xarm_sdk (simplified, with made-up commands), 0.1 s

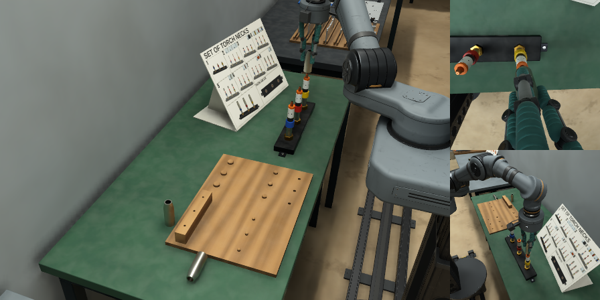R 429 -499 229, 0 0 -100, 68 -73 0, 28. Base. Camera 167 1010 892, 29 -76 -58, -93 -36 0
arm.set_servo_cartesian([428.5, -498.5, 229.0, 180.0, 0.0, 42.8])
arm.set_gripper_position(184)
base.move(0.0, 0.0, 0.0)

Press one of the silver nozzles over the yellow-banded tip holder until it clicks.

arm.set_servo_cartesian([429.5, -498.2, 226.0, 180.0, -0.1, 42.8])
arm.set_gripper_position(0)
base.move(0.0, 0.1, 0.0)
